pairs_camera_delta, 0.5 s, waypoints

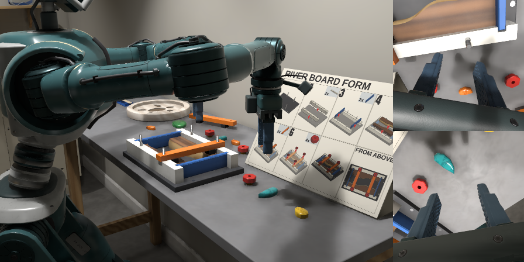R 157 29 967, 2 96 29, 4 29 -96, 50. L 4 -51 1303, 2 96 29, -17 -28 95, 43. Base. Camera 456, -2 -96 -29

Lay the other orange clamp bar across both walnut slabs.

R: position x=+0 y=+0 z=+0 | L: position x=+28 y=-47 z=+162 rotation rx=+0.7 ry=+29.9 rz=+9.1 grip=-1 | base forward=+0 left=+0 turn_left=+0.0
